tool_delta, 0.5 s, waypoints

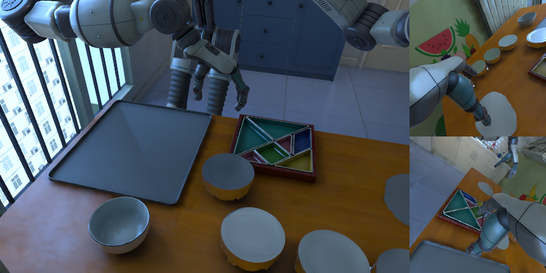R 48 437 734, 4 100 -2, 94 -4 -35, 99, tips 21 -2 153, 30 118 155, 5 118 154. L 524 366 506, 0 100 0, 53 0 85, 119, tips 21 13 152, 30 -130 154, 6 -130 154. Camera 596, 1 62 79, 100 -2 0

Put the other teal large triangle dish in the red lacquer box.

R481451474503500508520t500487499i500512499m501512500 L500500500500500500500
